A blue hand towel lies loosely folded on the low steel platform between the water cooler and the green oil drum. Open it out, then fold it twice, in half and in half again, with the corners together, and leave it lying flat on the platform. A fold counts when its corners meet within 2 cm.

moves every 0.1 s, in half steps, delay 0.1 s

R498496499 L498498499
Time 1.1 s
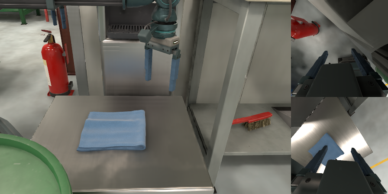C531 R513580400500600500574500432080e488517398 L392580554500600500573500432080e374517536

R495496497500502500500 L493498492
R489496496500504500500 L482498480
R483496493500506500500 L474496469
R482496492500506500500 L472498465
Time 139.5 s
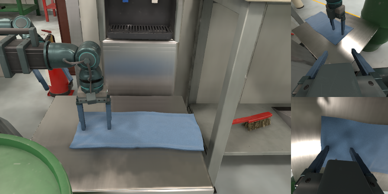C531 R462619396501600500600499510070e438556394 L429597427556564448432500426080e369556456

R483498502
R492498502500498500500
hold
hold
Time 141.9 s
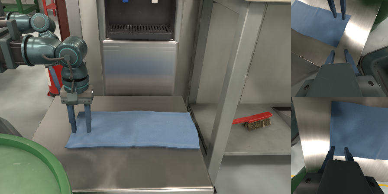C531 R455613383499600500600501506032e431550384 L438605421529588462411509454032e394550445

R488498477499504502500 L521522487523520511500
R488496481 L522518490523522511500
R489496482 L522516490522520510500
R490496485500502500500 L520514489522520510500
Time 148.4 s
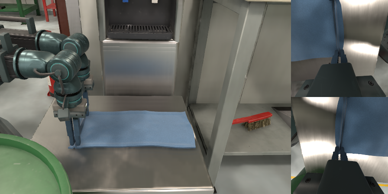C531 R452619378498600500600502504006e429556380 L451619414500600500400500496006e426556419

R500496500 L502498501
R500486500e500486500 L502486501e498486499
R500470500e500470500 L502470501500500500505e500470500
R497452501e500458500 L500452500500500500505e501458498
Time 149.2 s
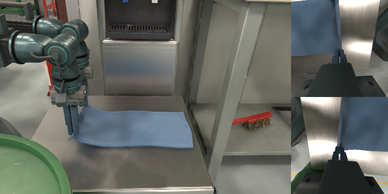C531 R452606378497600500600503504005e429544380 L451605414500600500400500496004e426544419

R498440499e501454498 L500440500e499454497
R499450502e500454500 L498452499e498454499
R500470500e502472501 L497470501e498472499
hold
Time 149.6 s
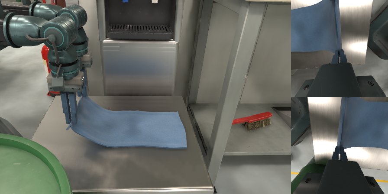C531 R452598378498600500600502504005e429535380 L451598414500600500400500496004e426535419

hold
L500498500
hold
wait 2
R506496501 L506496501
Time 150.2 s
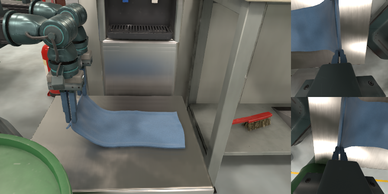C531 R452598378498600500600502504005e429535380 L451598414500600500400500496004e426535419

R515496502 L517496503
R525496501 L525496501
R528496500 L528498500
R530498501 L530498501
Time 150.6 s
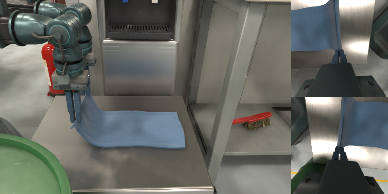C531 R457598378497600500600503504005e433535380 L456598414500600500400500496004e431535419

R531498502 L532498500
R532496500 L534496501501500498500
R535496499 L537496500
R538496499499500497500 L538496502
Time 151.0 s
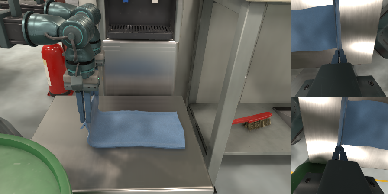C531 R465598378497600500600502504005e441535380 L464598414500600500400500496004e438535419

R541496501 L540496503
R544496500 L542496504
R544496500 L542496504
R543496502501500498500 L542496504
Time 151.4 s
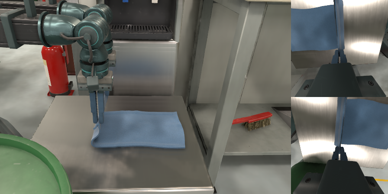C531 R473598378498600500600502504005e449535380 L472598415500600500400500496004e447535419

R542496504 L543496502
R541496501 L541496501
R539496500 L541496501
R539496500 L541496501
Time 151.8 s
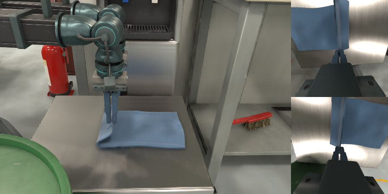C531 R483598378499600501600501504005e458535380 L482598415500600500400500496004e456535419

R539496500 L541496501
R539496500499500497500 L539496500
R539496500 L538496499
R537496500 L535496499
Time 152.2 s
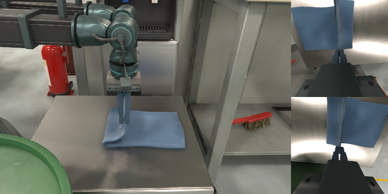C531 R491598378500600500600500504005e466535380 L490598415500600500400500496004e464535419

R535496499 L533496498
R531496499 L531496499
R528496500 L528496500
R524496502 L524496502
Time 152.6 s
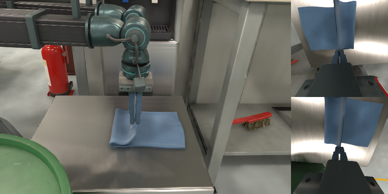C531 R498598378500600500600500504005e473535380 L497598415500600500400500496004e471535418

R520496502 L521496503
hold
R503496499 L504496500
hold
